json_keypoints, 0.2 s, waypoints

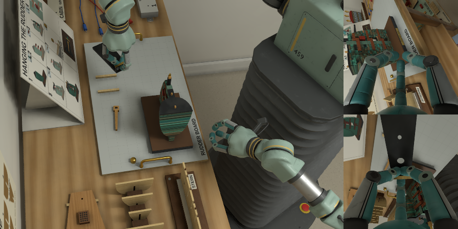R 474 -391 174, -2 4 -100, -83 55 4, 2, tips 0 -8 146, 6 2 146, -11 7 147. L 346 -62 100, 6 -83 -55, -73 34 -60, 9, tips 0 12 146, 11 -6 147, -11 -6 147. Base. Camera 975 382 1215, -41 -42 -81, -80 60 9
{"right": {"points": [476.6, -395.8, 294.3, 483.3, -397.2, 174.0, 464.7, -384.9, 174.9], "thumb": [0.0, -7.6, 145.6], "index": [6.4, 2.4, 145.9], "middle": [-11.0, 6.9, 146.7]}, "left": {"points": [338.3, 38.5, 166.2, 335.4, -56.7, 91.8, 356.1, -66.4, 108.9], "thumb": [0.0, 12.3, 146.3], "index": [10.6, -6.2, 146.5], "middle": [-10.7, -6.2, 146.5]}, "base": [0.0, 0.0, 0.000]}

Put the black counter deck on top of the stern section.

{"right": {"points": [466.0, -380.3, 312.8, 474.1, -377.3, 192.7, 454.6, -373.0, 193.2], "thumb": [0.0, 2.1, 140.6], "index": [-4.7, -1.6, 139.7], "middle": [4.1, -4.1, 137.6]}, "left": {"points": [338.3, 38.5, 166.1, 335.1, -56.7, 91.7, 356.2, -66.5, 109.0], "thumb": [0.0, 13.0, 146.3], "index": [10.4, -6.5, 146.5], "middle": [-10.4, -6.5, 146.5]}, "base": [0.0, 0.1, 0.000]}
